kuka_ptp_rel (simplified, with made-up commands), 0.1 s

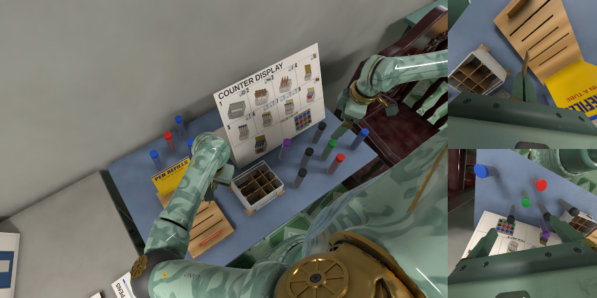R joints 41 61 -67 128 82 -94 57, 329 -243 204, 11 8 -99, -56 83 0, 110. L joints 41 35 -65 98 80 -105 37, 400 177 125, 2 1 -100, 78 63 2, 2. Torso joints 455. Base. Camera 103 323 893, 43 -27 -86, -56 -83 -2

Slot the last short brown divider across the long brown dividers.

L: PTP_REL {A1 -0.04, A2 -1.63, A3 -0.58, A4 1.31, A5 0.49, A6 -2.31, A7 11.44}
L: GRIP(0.0)
